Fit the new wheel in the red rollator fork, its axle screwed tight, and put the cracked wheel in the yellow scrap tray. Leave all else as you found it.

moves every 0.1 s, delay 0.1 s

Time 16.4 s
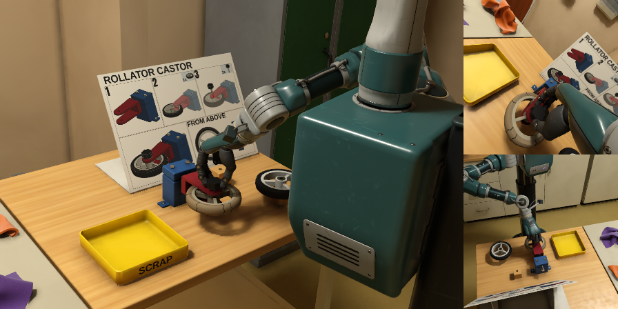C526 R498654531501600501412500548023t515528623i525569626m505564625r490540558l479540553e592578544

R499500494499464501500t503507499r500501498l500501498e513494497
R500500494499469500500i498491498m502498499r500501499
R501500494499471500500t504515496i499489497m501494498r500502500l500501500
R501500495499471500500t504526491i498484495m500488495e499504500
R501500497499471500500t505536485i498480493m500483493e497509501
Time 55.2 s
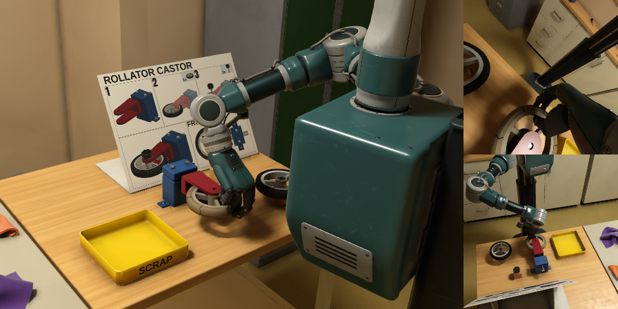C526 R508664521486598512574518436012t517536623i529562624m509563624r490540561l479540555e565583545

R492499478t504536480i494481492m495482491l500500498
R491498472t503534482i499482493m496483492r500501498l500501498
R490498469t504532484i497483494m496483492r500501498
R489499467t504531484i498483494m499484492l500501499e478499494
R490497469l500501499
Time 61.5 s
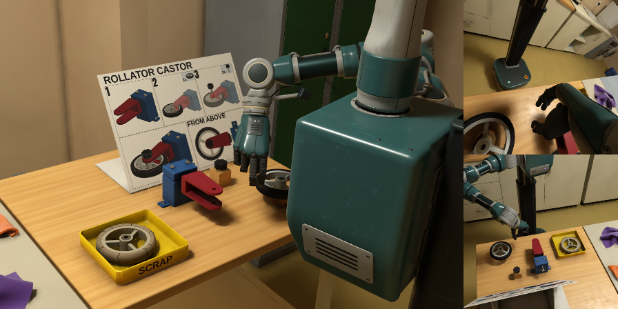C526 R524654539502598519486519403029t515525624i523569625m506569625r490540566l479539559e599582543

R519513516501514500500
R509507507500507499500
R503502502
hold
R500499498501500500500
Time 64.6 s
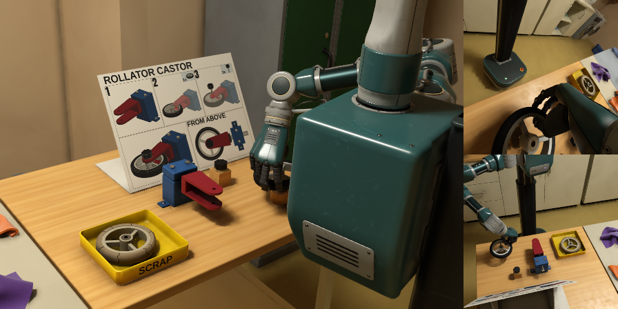C526 R533662547506598518465519408012t515533624i531558624m502561624r490540563l479539556e608585540

Rt504533484i490485494m502484493r500500497l501501498
Rt504526489i491488496m498487494l500500498
Rt503518494i495491497m499491496r500501497l500500498
Rt503514496i496492497m501493497l500500498
Rt502512497i497493498m501494498r500501497
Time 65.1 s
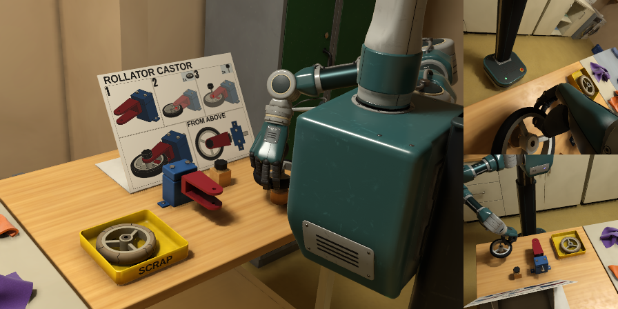C526 R533662548507598518465519408014t516532624i525560625m506562625r490541559l479540553e608584540

Rl500501499
R502499497501499500500t501517495i498493498m500494498r500501498
R507499487501492501500t501517494i498492497l500501499
R512500476500482501500r499502499
R516500463500471502500i499492497m500493497
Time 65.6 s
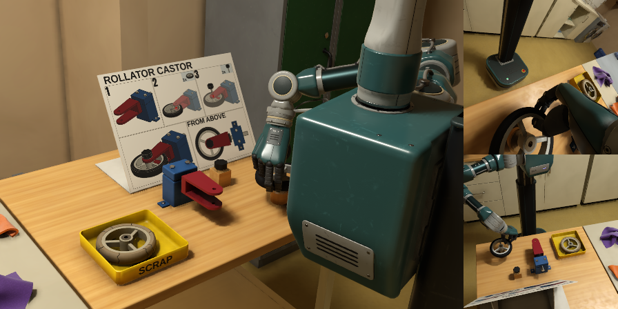C526 R534662544504598518472519406015t516531625i523560625m506562625r490542556l478542551e609584539

R516501455499461503500
R508501451498455503500
R496501451498453503500
R482500454497455503500
R474500459497459502500t500517494
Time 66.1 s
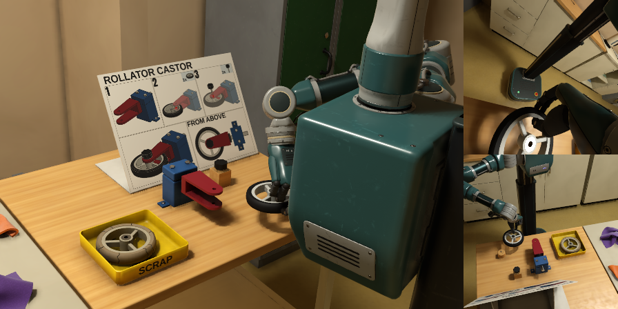C526 R536663521486598512544517412015t516531624i524560625m507561625r490543556l478542551e606586541

R475500469498469501500
R480501479498479500500
R489500489499490500500
R497499496500497501500
hold
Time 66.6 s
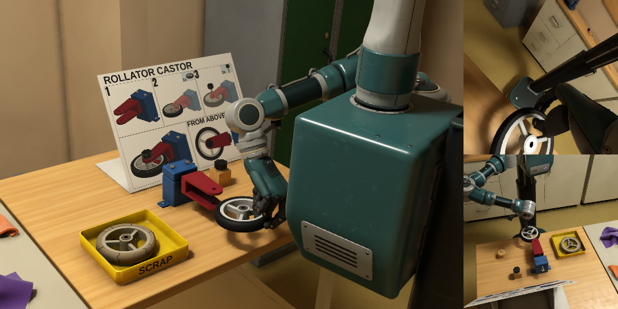C526 R525663509482598502576515437015t516531624i524559625m507561625r490543556l478542551e584588546

hold
Re494484500
Re494484500
hold
hold
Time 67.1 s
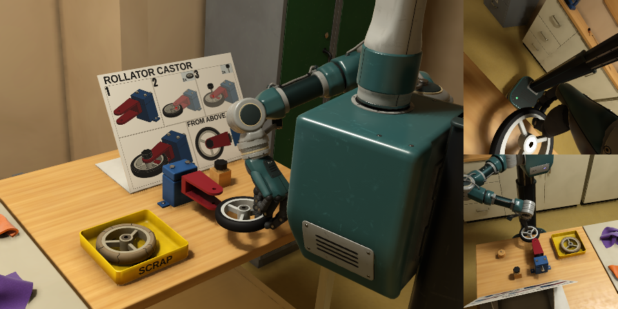C526 R525663509481598502576515437015t516531624i524559625m507561625r490543556l478542551e584585546

hold
hold
R501498499501500502500
R502498499501500503500
R502498499501500504500
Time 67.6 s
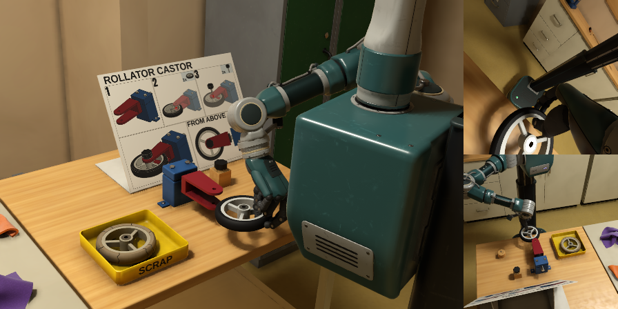C526 R525663509480598502576517437015t516531624i524559625m507561625r490543556l478542551e584583546

R500498500501500504500
R495498503
R490499506
R487500509
R486500510t499517495i498493498
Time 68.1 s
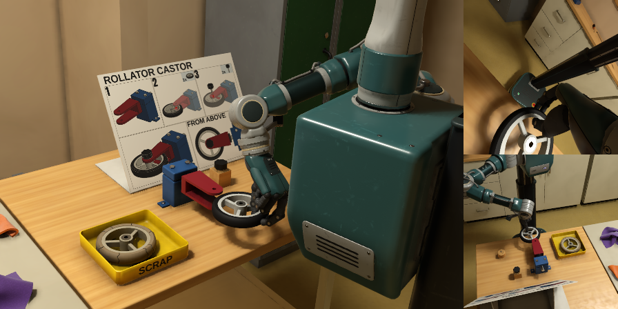C526 R523663512476597503575520437015t516531624i524560625m507561625r490543556l478542551e585583546

R487500510
R488499507
R493499504501500501500
hold
hold
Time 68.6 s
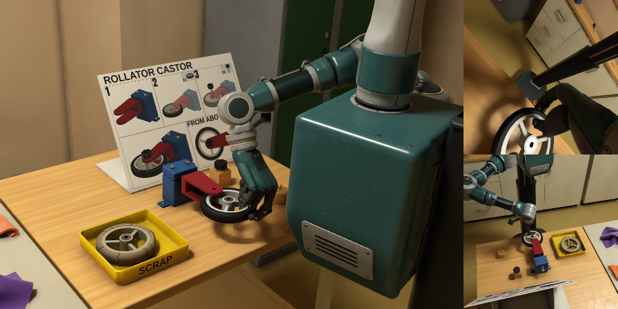C526 R517663516476597503575520437015t515531624i523560625m507562625r490543556l478542551e580584546

hold
hold
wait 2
R498497499
R495497501
R492497504500500501500
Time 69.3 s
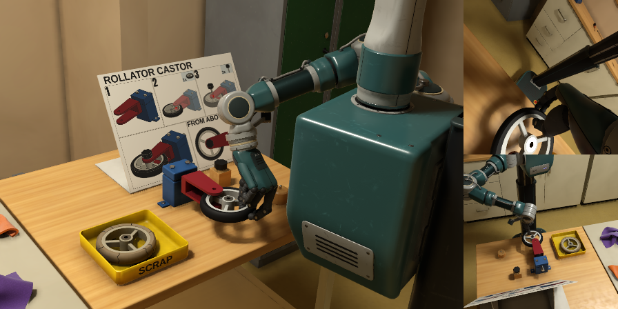C526 R517662516476597503575521437015t515531624i523560625m507562625r490543556l478542551e580584546

R490499506
R489499507e491496499
R488499508
R489499508
R491500507
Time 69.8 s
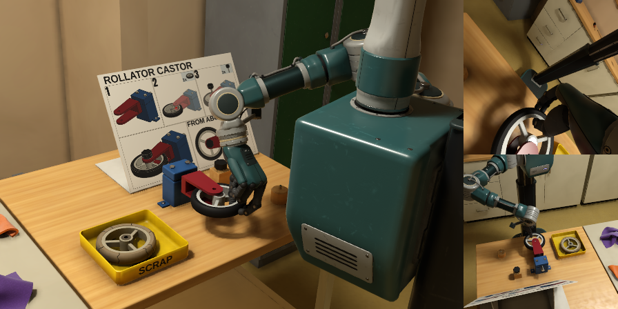C526 R511662521476597503575521437015t515531624i523560625m507562625r490543556l478542551e576583546

R495500504
hold
hold
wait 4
Rt501509498i500497499m500496499
R500499498t501500500i500499500m500499500
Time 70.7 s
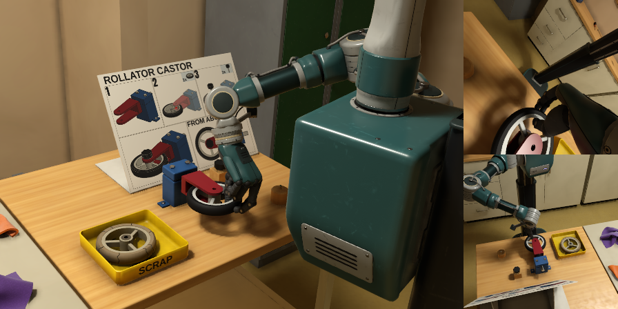C526 R509663523475597503575521437015t515531624i523560625m507562625r490543556l478542551e574583546

Rt500499500i500501500m500501500
R499498499t500499500i500502500m500502500
R500493499t499499500i500503500m500503500
R501488499t500498500i500503500m500503500
R501483499t500495500i500506500m500505500r500498504l500499503
R500480499t500496499m500503500r500499503
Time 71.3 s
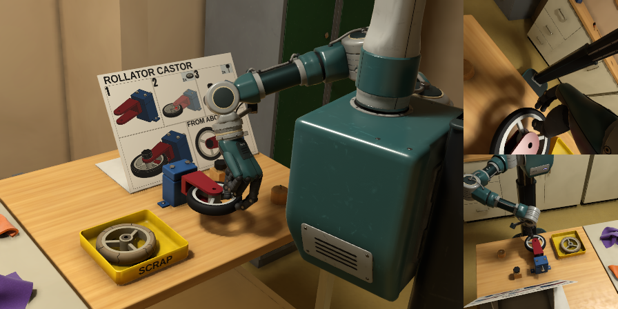C526 R509659523475597503575521437022t515528625i523564625m507565625r490543556l478542551e575582546

R500480499m500502500r500498507l501498506
R500483499r500500504l500499504
R500490498500500499500r500500504l500500503
Rr500500502l500500502
Rr500500502
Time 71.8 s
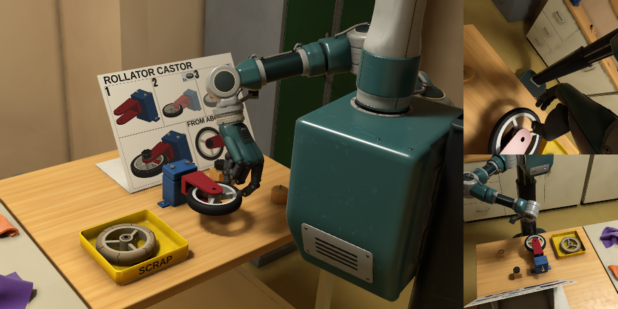C526 R509651523476597503575521437029t515524624i523568625m507568625r490541563l478540557e576579546

hold
Rr500500502l501500501
hold
Rr500499501
Rl500499501
R500499501500501500500t500497500i500504500m500504500
R498498510500509499500t500491500i500510500m500510500e502497500
R496496521499520497500t500489500i500511500m500511500
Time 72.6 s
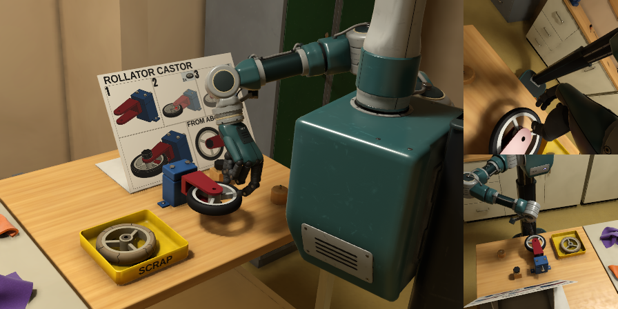C526 R509651524476597503574520436032t515523624i523570625m507570625r490540566l479539560e576579546

R493493534499531496500
R491492544498539495500
R488493550497543494500e499501500
R486497552496545495500e494502500
R486502553495545496500e492506500
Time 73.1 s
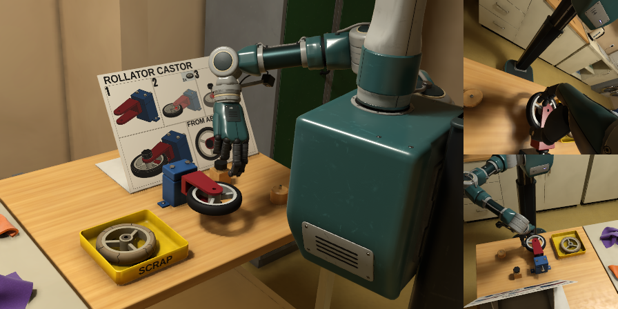C526 R506648546490599510521512403052t515513624i523580625m507580625r490540566l479539560e578579546

R489506554494545497500e493511500
R490511552494544498500e490513500
R491516547495541499500e489515500
R494521536497531500500
R497524523498520500500
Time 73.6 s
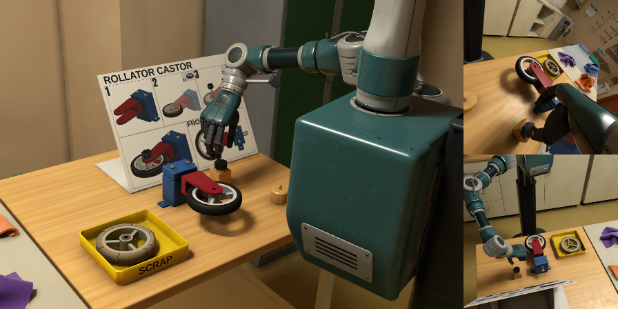C526 R501654573500600501445501416052t515513624i523580625m507580625r490540566l479539560e573584546

R499524509499510500500
R499521501
R500512498
hold
hold
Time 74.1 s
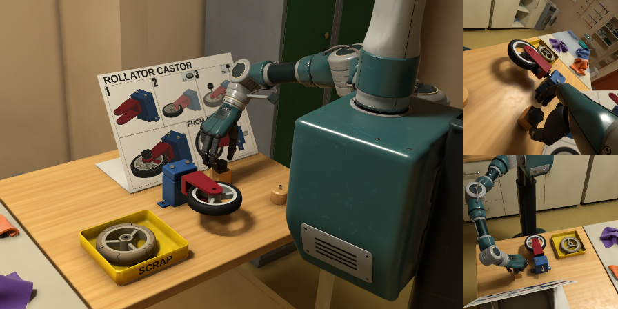C526 R501664578500600499435500424052t515513624i523580625m507580625r490540566l479539560e570591546

hold
R500499498
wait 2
R500502498t500506500i500494500m500495500
R499504498t500512500i500489500m500489500
R499506498501500500500t500512500i500488500m500488500
R500505498t500510500i500495500m500495500
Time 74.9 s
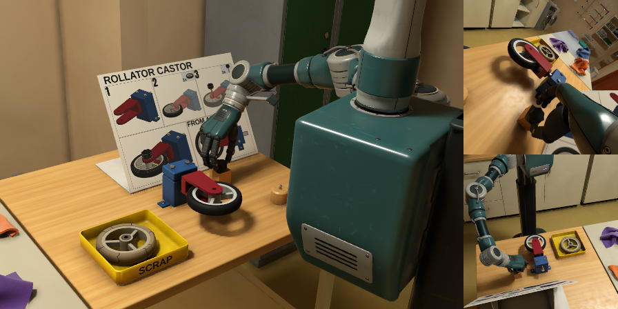C526 R500665578500600500435500424037t515520624i523572626m507573625r490540566l479539560e569592546

R501503499t500502500i500496500m500495500
R500501499t501506499i500495499m499496499
Rt503526491i498484495m499486495r500500498l501501498
R501499499t506544479i497476491m499479490r500500497
R501493499t506545477i497476490m499480490l501500497
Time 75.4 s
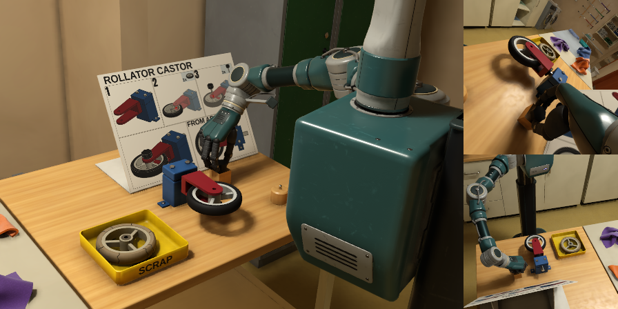C526 R500667578500600500435500424026t515526624i524567625m506566625r490540565l479539559e568593545

R501484498t506544478i497474490m499479490r500500497l501500497
R501476498t505539482i497476492m499480492r500500497e503488501
R501474498t505534486i497480493m500483493l500500498e502486501
R500475497t504526491i496484495m500488496r500500497l500500498
R500479497t504518495i496488497m499492497l500500498
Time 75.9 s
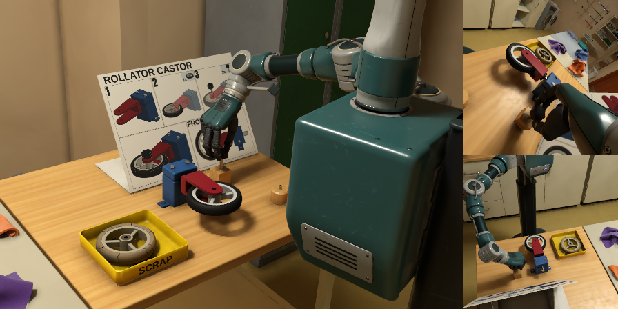C526 R500658578500600501435501424024t514527623i526567625m507565625r490540561l479539555e571588546

R500487497t503510498i496492498m500496499r500501497l500501498
Rt502505499i497494498m500498499r500501497l500501498
Rt501503500i498495499m501500500r500501498
Rr500502499l500501500
Rt501509498i499493499m500498500r500501500
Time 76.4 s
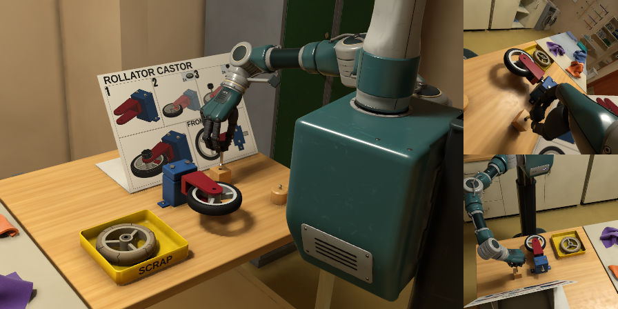C526 R500653578500600500435500424028t515524624i524567625m506566625r490541557l479540552e572586546

Rt502516496i499491498m500495498r500501500
Rl500501499
Ri499490497m500494498r500501499
R501498497500499500500t501515496
R501492490500491500500
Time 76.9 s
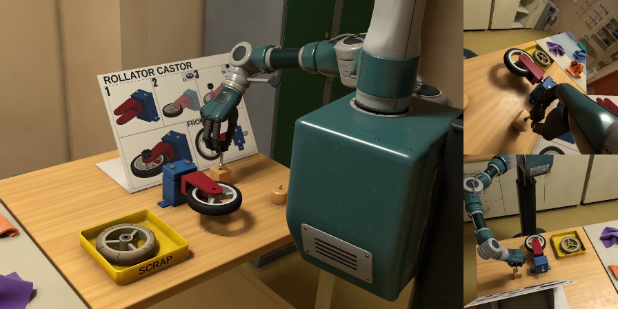C526 R500653578500600500435500424026t515525624i524567626m506565625r490543557l478542551e572586546

R500484482500482500500
R499477472500472500500
R500474466501463500500e484487498
R499475462500458500500t502517496i498489497m500494498e481486496
R499479459500456500500t502519495m500493498e480488496
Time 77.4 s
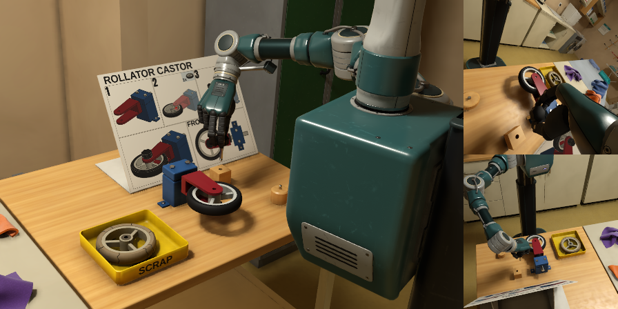C526 R500644566499600501477501403026t515525624i524566626m506565625r490543556l478542551e569582546

R500486458500456499500e480491496
R500490457500456499500e481492495
R499496457500456499500e480494495
R499500457500456500500e479496495
R499504459500458500500e480496494
